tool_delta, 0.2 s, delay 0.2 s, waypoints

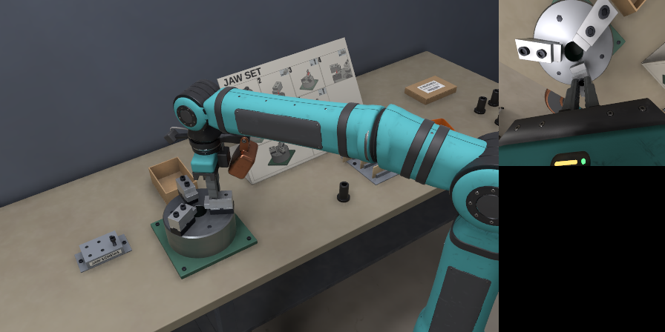R -133 710 820, 1 100 0, 15 0 99, 11. Camera 858, -5 62 78, 100 7 0

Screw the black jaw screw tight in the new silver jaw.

R501499500500501522512
